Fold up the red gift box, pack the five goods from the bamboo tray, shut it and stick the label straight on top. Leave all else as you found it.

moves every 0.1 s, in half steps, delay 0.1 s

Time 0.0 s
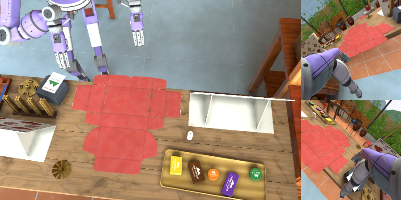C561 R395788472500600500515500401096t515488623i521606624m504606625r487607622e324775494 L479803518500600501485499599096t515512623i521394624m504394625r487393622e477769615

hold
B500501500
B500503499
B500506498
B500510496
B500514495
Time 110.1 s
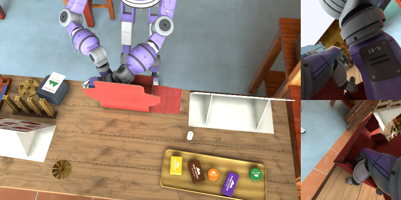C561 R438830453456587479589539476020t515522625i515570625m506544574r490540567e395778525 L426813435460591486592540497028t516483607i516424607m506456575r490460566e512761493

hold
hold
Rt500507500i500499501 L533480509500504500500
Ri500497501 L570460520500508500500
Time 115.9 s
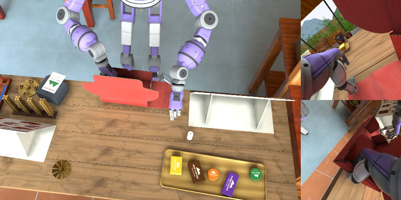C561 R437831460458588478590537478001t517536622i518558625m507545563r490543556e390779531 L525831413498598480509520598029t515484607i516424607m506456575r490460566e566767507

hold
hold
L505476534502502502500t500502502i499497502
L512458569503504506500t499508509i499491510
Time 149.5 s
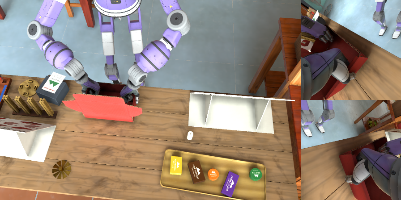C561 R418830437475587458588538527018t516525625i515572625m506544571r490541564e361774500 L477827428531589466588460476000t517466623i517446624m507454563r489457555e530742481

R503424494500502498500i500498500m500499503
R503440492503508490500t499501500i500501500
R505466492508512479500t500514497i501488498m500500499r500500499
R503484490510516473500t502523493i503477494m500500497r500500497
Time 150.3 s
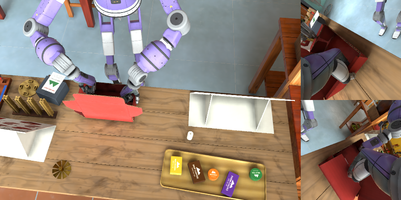C561 R420812434492594468598514515000t517543620i517556621m506543572r490540564e357770500 L477827428531589466588460476000t517466623i517446624m507454563r489457555e530742481

R503486488508518473500m500500501
R503486488508518473500
R505486490508516473500
R505488490508516473500
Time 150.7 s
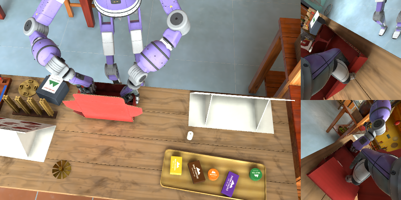C561 R422809432507596473600493502014t515527624i515568625m507543574r490541566e356772502 L477827428531589466588460476000t517466623i517446624m507454563r489457555e530742481

R505488488506516472500
R503492492504510482500
R500498496503504494500
Lt501470486i506528484
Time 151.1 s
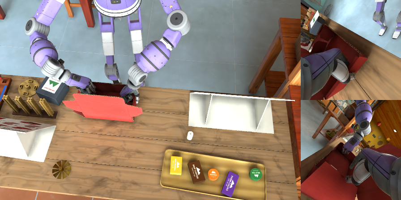C561 R423806430522595476597475491014t515526624i515568625m507543574r490541566e357774505 L477827428531589466588460476000t517466623i517446624m507454563r489457555e530742481

R500502500500500500500
hold
Rt500497501i499504501
R500500500t500487502i499515502
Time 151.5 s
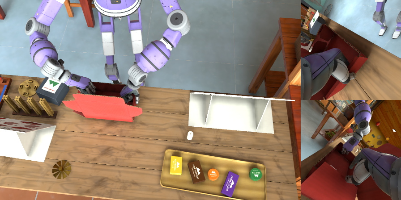C561 R423806429522595477596475491014t515526624i515568625m507543574r490541566e357774505 L477827428531589466588460476000t517466623i516446624m507454563r489457555e530742481

Rt500474502i499527501
Rt500468499i500530498
Rt500475497i501522496
Rt500486497
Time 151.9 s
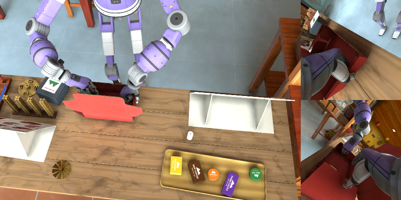C561 R423806430522595477596475491052t515502626i514595627m507543574r490541566e357774505 L477827428531589466588460476000t517466623i516446624m507454563r489457555e530742481

hold
hold
hold
R541500487500502496500t500508501i500496501 Lt501473488i506526486
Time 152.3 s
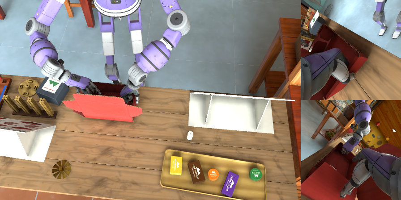C561 R423806429522595477596475491070t515488623i515604624m507543574r490541566e357774505 L477827428531589466588460476000t517466623i516446624m507454563r489457555e530742481

R583502473501504490500t500514501i500491501 Lt500477490i504523489
R599500466503504488500t500515500i500488501 Lt500480492i504520491
R597498468503504488500t500512494 Lt499482493i503518492
R595496468501504488500t500511487i500497498 Lt499484494i503517493
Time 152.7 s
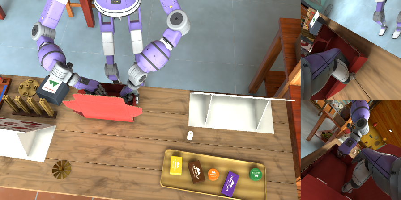C561 R437807425527594478595470488052t515501624i515593627m507543574r490541566e366777499 L477827428531589466588460476001t517466623i517445624m507454563r489457555e530742481

R595496466501504488500t501511484i500495490 Lt499485494i502516493
R595498468501504488500t500505491i500491485 Lt496485495i498515494
R595502470501504490500t501505494i501490484 Lt497486495i500514494
R595504472499504492500t500502498i500498499 L500500500
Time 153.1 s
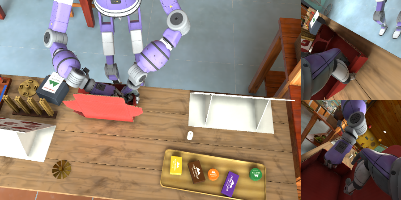C561 R459806417535591478591462485034t516514609i515583618m507543574r490541566e382779491 L477827428531588465588460476002t518467623i518445624m507454563r489457555e530742481

R597508472499502494500t500507497i500498504m500500498r500500499 Li502513495
R594516478t500501499i501497496m499500500r500500501 Lt499487496
R586524483t500502500i501496495m500500499r500500499 Lt499486495
R553532490t500498500i499504498m500500501r500500501 Lt499489496i502510496
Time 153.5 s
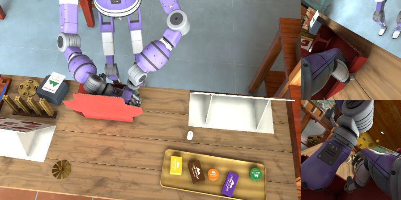C561 R480808412538590478589458484026t516519606i516577614m506543573r490541565e400777485 L477827428531588466588459476002t517467623i516445624m507455563r489457555e530742481

R522536496i500500498 Lt499495499i501504499
R504530498t500503499i500498498r500499500 Lt498497499i500502499
R500522500t500499500i500500497 Lt498494498i500504498
R498524500t500501500i500499499 Lt498496499i500503499
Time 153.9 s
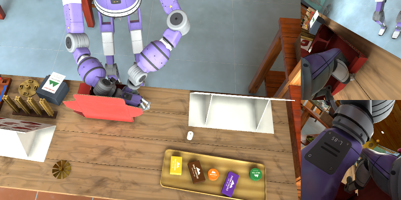C561 R487814410538590478589458484027t516518606i516577609m506543574r490540566e409776484 L477827428532588466588459476003t516468623i516444625m507455563r489457555e530742481

R500528500t500499500i500500499 Lt499496499
R498528500t500499501i500499500r500501501 Lt499494498i501506498
Rt500498501 Lt500492498i502508497
R498526500500500496500 Lt500490497i502510496
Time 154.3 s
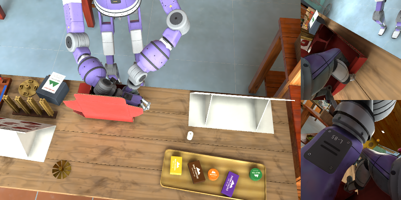C561 R487814410537590477590459484026t516519606i516576607m506543574r490540566e409775484 L477827428532588465588459476004t516468623i516444625m507455563r489457555e530742481

Rt499497501 Lt500489497i502511496
Lt500487496i502513495
Lt500486496
Lt500485495i502515494
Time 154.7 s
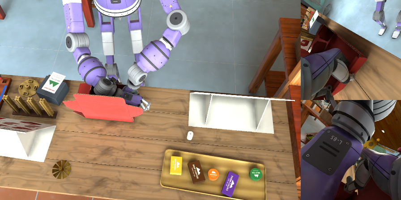C561 R487814410536590477590460483027t516518606i516576608m506543574r490541567e409776484 L477827428532588465588459476002t516467623i517444624m507455563r489457555e530742481

hold
R496522502t499495502i500503501 Lt501482493i503519492
R483492507t497488510i499508509 Lt503471487i506529485r500500501
R465462513t496481516i499513517e445508505 Lt503469485i504532482
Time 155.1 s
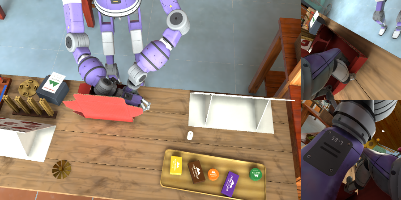C561 R487814410536590477590460483028t516517607i516578609m506543574r490541567e409776484 L476827428531588465588460476002t518467623i523444625m507455563r489457555e530742481

R436448523t492479514i499516515 Lt500468484
R413458533t499483507i500514507
R405474534t504488501i501510501 Lt503475489i504525487r500499499
R405476532502502498500t505494499i500509498 Lt503483494i503517493m500500499r500499498
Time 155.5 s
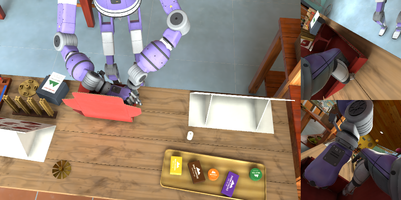C561 R472805416538590477589458483064t511492624i515598625m506543574r490541567e393778487 L477827428531589466588460476001t515466623i517445624m507455563r489457556e530742481

R421484529504514500500 L500504500t502487496i502513495
R432490526506526501500 L502506500t502485495i501515494
R440494523506532501500i500502500 L502508500t501481493i501519491r500500501
R442496521506532501500 L502510500t503478491i504522489
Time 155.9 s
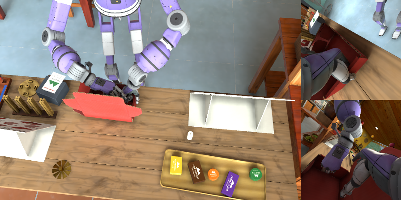C561 R455802422535590474586459470071t515488623i515605623m506543574r490541567e376781496 L477827428531589466588460476002t516467623i517445625m507455562r489456555e530742481

R440498521506532501500 Lt504474489i505525487m500500501
R438498519504532500500 L502508498t504471487i505527486
R438500519504534500500 Lt504467484i506530483
R440500519506534501500 Lt504468484
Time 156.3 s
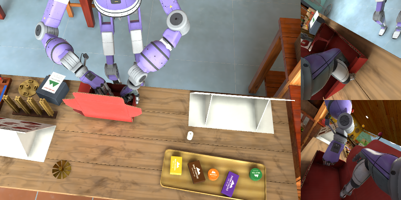C561 R442801426527591470576460448071t515488623i515604624m506543574r490541567e365782507 L477828428531589466588460476001t516466623i517446624m507455563r489456556e530742481

R440500519506532501500
R440498519506532503500
R442500517506534503500
R442502517504534500500
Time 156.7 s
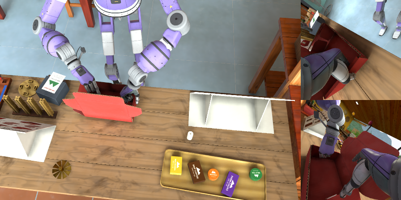C561 R428800430519593468561463429071t515488623i515604624m506543574r490541567e359784517 L477828428531589466588460476001t516466623i517446624m507455563r489456556e530742481

R436508523500530498500
R429516528494526496500
R423532538487522489500
R426540540483516487500
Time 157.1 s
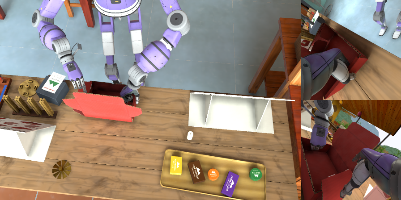C561 R413803436515591462542460419071t515488623i515604624m506543574r490541567e355786531 L477828428531589466588460476001t516466623i517446624m507455563r489456556e530742481

R449530528489510493500
hold
hold
R500502498
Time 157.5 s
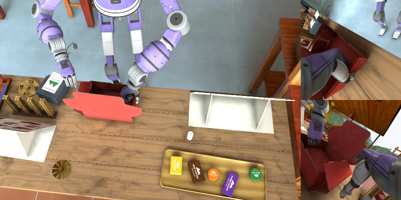C561 R405807440516588455535452420071t515488623i515604624m506543574r490541567e352785546 L477828428531589466589460476001t517466623i517446624m507455563r489456556e530743481

hold
hold
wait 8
R506530499496502500500 L502512500
R516556499494502499500 L502514500
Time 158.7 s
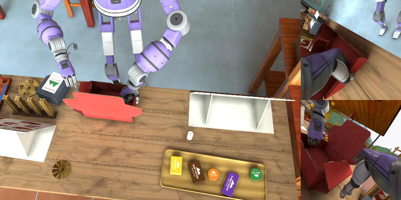C561 R405808440516588455535452419071t515488623i515604624m506543574r490541567e352785546 L477828428531589466588460476001t517466622i517446624m507455563r489456556e530742481

R532544497498498500500 L502514500
R547518490502496502500
R553504486506498503500 Lt505468485i506528484
R553498488510500505500t501500500
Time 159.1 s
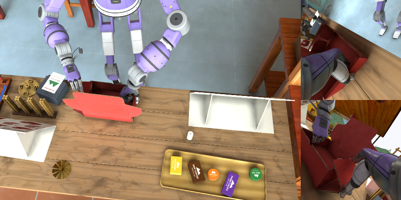C561 R411816439516587454536451421071t514488623i515604624m506543574r490541567e359790546 L476828428530589465589460476001t517467623i517447624m507455563r489456556e530743482

R547500488515500507500
R535506489521502508500
R521512490525502510500t502501501
R511514491529500513500
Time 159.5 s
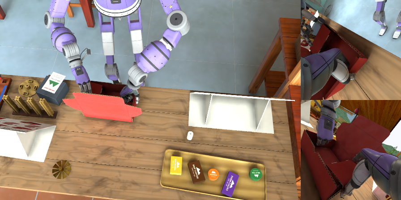C561 R421816438512592464538462416072t514487622i515604624m506543574r490541567e367795538 L476828428530589465588460476001t517467623i517447624m507455563r489456556e530743481

R503516490533504513500
R499518494533508511500
R494518497531514509500t503504501
R492518501529518509500
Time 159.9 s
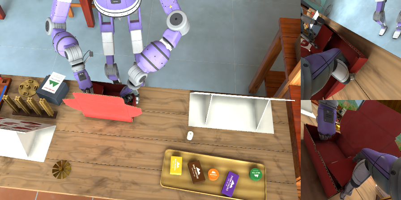C561 R421820437503599486538486409073t514486622i515604624m506543574r490541567e371794526 L476828428530589465588460476001t517467623i517447624m507455563r489456556e530743481

R494514501518512506500t503503501
hold
R498506500502502500500t503501500m500500501
Rt504501500
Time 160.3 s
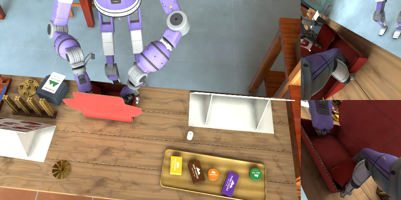C561 R420822438498600499531500405071t514488623i515605624m506544573r490541567e374794521 L476828428530589465588460476001t517467623i517447624m507455563r489456556e530743481

Rt504501500
R500506500500500500500t502506503i500499501
R494506499498490500500t501511502i500495501
R486508499494476501500i500496501
R480510496490470501500t501507500i500493501
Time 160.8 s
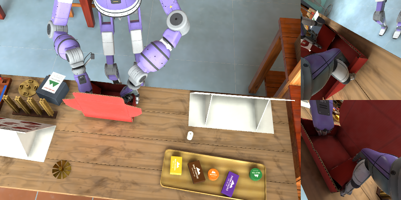C561 R420822438498600498534499406066t515492624i515604624m506543573r490541567e373794521 L476828428530589465589460476001t517467623i517447624m507455563r489456556e530743481

R478510496490468499500t500499500i500492501
R480512498492468501500i500492501
R486512499492466503500i500492501
R490514499492466505500t500503500i500495501
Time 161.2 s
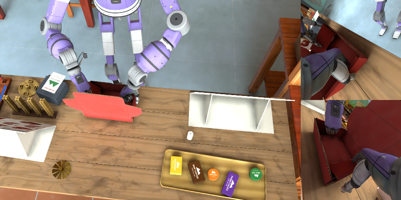C561 R417822437499600490555492417058t515497624i516598625m506543572r490541567e365790523 L476828428530589465589460476001t517467623i517447624m507455563r489456556e530743481

R492514499494466505500t500509501i500491502m500500501r500500498
R494514499496468506500i500492501m500501500r500500497
R496514500493468507500t500506501m500500499
R496514500493466507500t500503500i500495500e489488491
